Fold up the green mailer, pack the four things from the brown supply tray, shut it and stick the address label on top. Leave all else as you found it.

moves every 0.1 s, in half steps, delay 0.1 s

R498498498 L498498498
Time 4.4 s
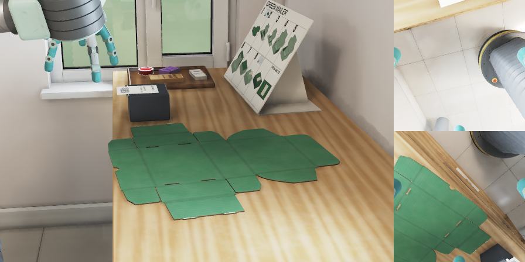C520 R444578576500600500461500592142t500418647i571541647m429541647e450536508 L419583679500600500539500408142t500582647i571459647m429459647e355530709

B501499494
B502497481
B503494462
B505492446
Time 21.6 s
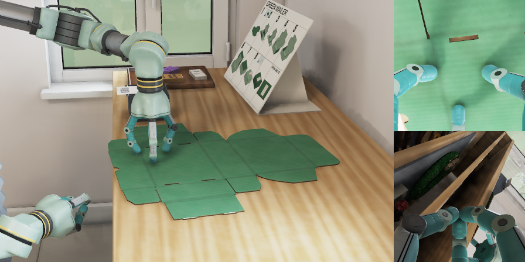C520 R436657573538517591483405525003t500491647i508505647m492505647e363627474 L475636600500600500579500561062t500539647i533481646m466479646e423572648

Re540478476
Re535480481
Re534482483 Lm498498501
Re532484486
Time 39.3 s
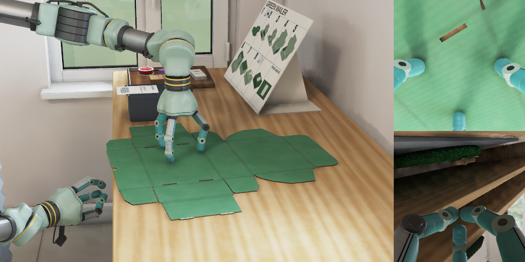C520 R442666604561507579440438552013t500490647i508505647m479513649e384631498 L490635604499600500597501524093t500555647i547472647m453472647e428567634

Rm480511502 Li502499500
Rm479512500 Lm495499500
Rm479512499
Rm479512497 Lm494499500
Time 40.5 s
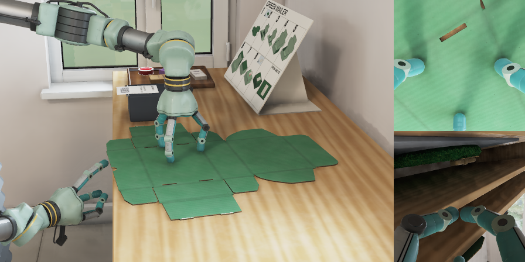C520 R442666605561507579440438551051t500490647i508505647m429541647e384631499 L490636604499600500597501524094t500555647i547473647m452472646e428567634

R506484511502500502500 Lt500500499
R502482509503498503500
R501478504505498505500 Lm496500501
R499474504505498505500
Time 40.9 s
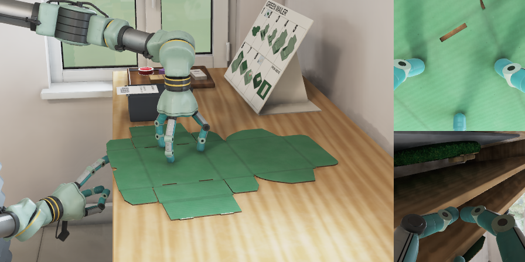C520 R443664606561507579441437551051t500490647i508505647m429541647e384631500 L490636604499600500597501524094t500555646i547473647m452472646e428567634

R495474503505500507500e500498492 Lt500500501
R493474503505500507500e498498491 Li503499500
R491474504506500511500m499501499e504496491
R491476504508498518500m498503498e502498492 Lm497500500
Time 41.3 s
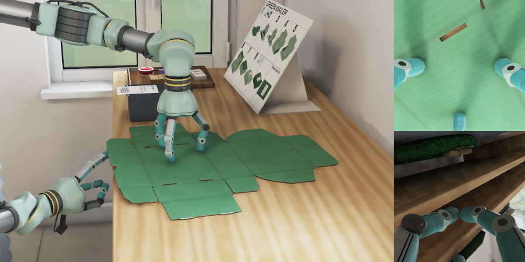C520 R442660607560507580444433549050t500490647i508505647m431540648e384631498 L490636604499600500597501524094t500555647i547473647m452473647e428567634

R489476506509500523500m495505497e499498494
R490478506509500524500m493507496e499500494
R490480506508500520500m489507495 Li503499500
R493484505507500516500m488506495
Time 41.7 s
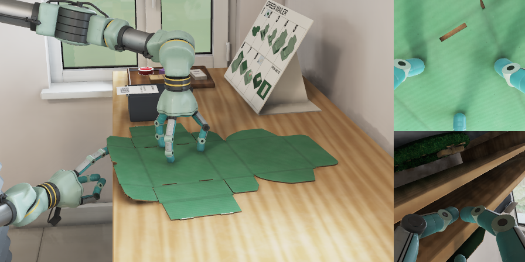C520 R441657608559511580452424545050t500490647i508505647m432541647e383630497 L490636604499600500597501524094t500555647i548473647m452473647e428567634

R496488501504500509500m487504494
Rm486503493
R502494498502500502500m485503493 Lt500500499
Rm486504493
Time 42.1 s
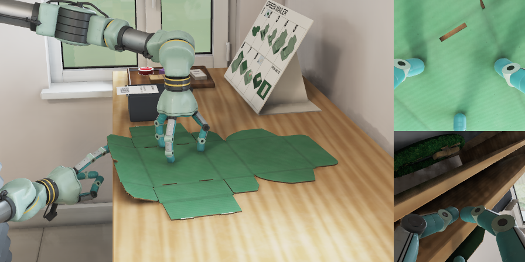C520 R440656608558512581457421543052t500490647i508505647m428540647e384630496 L490636604499600500597501524095t500555647i548473646m451473646e428567634

Rm488505493 Lm499500501
Rm492506494
Rm495506495 Lt500500501m499499501
R502492500502500502500m498507497
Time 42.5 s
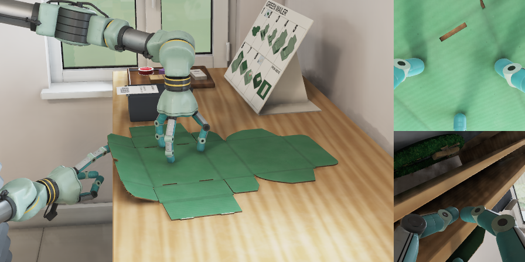C520 R440655608558512581457421543053t500490647i508505647m426541645e384630496 L490636603499600500597501524095t500555646i548473646m451473647e428567634

R500486500503502507500m500507498 Lm500499501
R497478503507502516500m501507500
R494470507509502523500m502505501
R494466509510500527500m502503502 Li502499501
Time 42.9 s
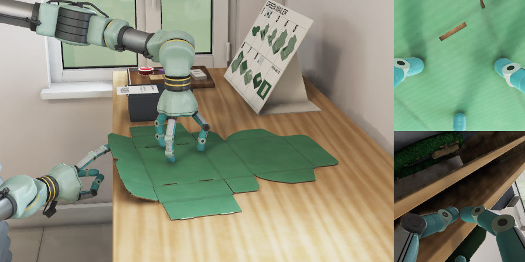C520 R440654608558513580462417541050t500490647i508505647m432542647e386629495 L490636603499600499597501524095t500555647i549473646m452473647e428567634

R494464509510502529500m497502500
R494464509510502531500m489503496 Li500498501
R496466509512502531500m482505492 Lm500499500
R500466508512502529500m483501493 Li499498501
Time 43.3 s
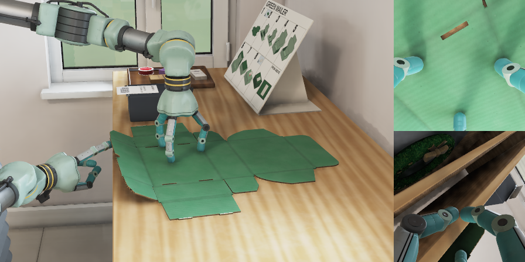C520 R439648609556518581477410536046t500490647i508505647m437539651e392626494 L490636604499600500597501524095t500555647i550473647m452473647e428567634

R503468507512504529500m485500493
R505466505512506529500m487502493 Li499498500
R507466506512506529500m487507493 Li498498500
R509466506510504529500m485515491e528482502 Lm501498500
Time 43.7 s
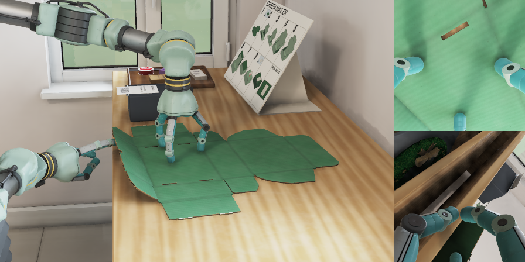C520 R438643611554521581494405530047t500490647i508505647m432533648e397624494 L490636604499600500597501524095t500555647i549473647m452473647e428567634

R511466506510504527500m487520491e530482505
R513464505510504527500m490522491e532480505 Li497498500
R515464507510506527500m494520492e534480505
R517464508509506524500m497516494e535478508
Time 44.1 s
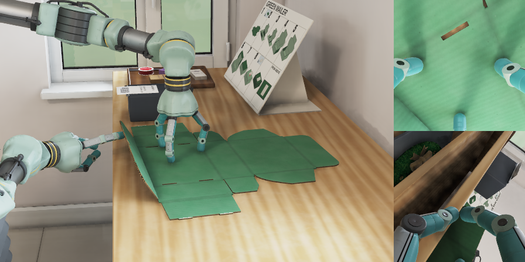C520 R440639612553526581511403524054t500490647i508505647m427545645e401621494 L490636604499600500597501524095t500555647i549472646m451473646e428567634

R517464506509504524500m498511496e533478507 Li497499501
R520470504507504524500m500497502e536474504
R520472504507504524500e544466504 Lt500500499i497500501m502498501
R521474505507504522500e548462504
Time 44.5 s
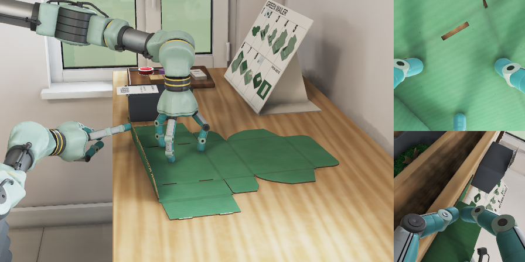C520 R443633613551528581525405518056t500490647i508505647m429553644e406618495 L490636604499600500597500524095t500555647i548472646m451473646e428567634

R523478505507504522500e547460502
R526482504508502518500e541464501
R522488503507502516500e535468500 Li496500500
R516494500 Lt500500501m503498501
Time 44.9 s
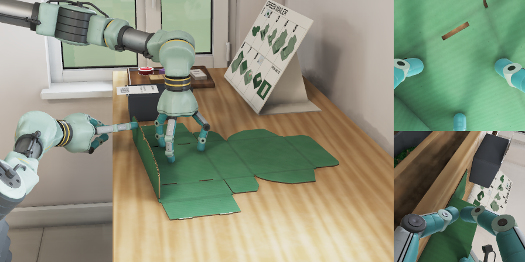C520 R446629614549530582536407513053t500490647i508505647m431549646e413612496 L490636604499600500597501525095t500555646i548472647m451473646e428567634

hold
hold
R504502499500500502500 Li496501501
hold
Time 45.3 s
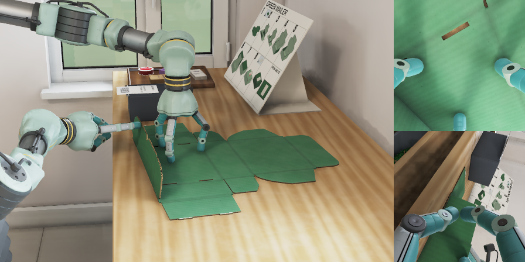C520 R447628614549530582538408511053t500490647i508505647m432549647e416610496 L490636604499600500597501525095t500555647i548472646m452473647e428567634

hold
Lm504498501
R500502498 Li495501501
R495504497
R487506495e503496495 Li495501500
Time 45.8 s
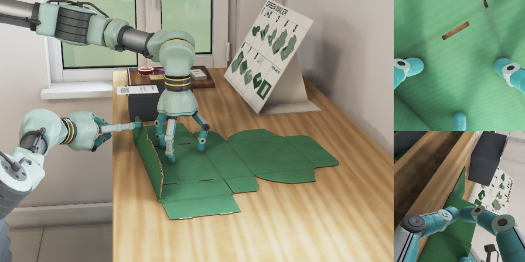C520 R447628614549530582538408511053t500490647i508505647m431549647e416610496 L490635604499600500597501525095t500555647i548472647m452473647e428567634

R477510491m497500499e500496492
R474512488e498498489 Lm504497500
R470514485m499499500
R472514488 Li496502500
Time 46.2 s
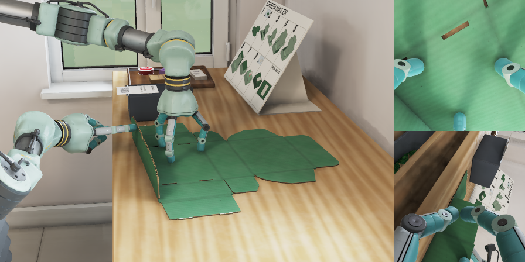C520 R444630613549531582539408511053t500490647i508505647m431549646e416609495 L490636604499600500597501525094t500555647i548472647m452473647e428567634

R474510490m499499500
R481508494m499499500
R486504497
Rm500499500 Lt500500499
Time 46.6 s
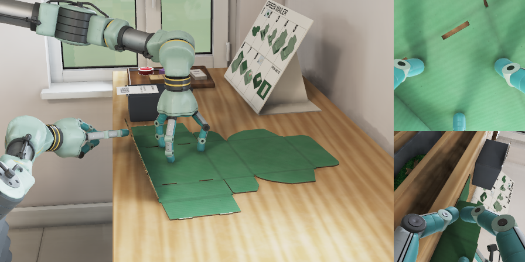C520 R440632611549531582539409511053t500490647i508505647m431548647e413611493 L490636604499600500597501525094t500555647i548472646m453472646e428567634

hold
hold
Rm499499501
Lt500500501
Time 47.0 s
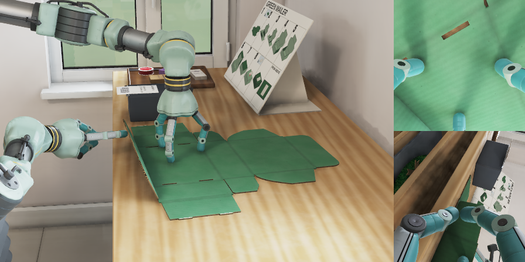C520 R439632611549531582539409511052t500490647i508505647m431546647e413612493 L490636604499600500597501525094t500555646i548472646m453472646e428567634

Li496502501
R500498502m500499500
Rm500499500
hold
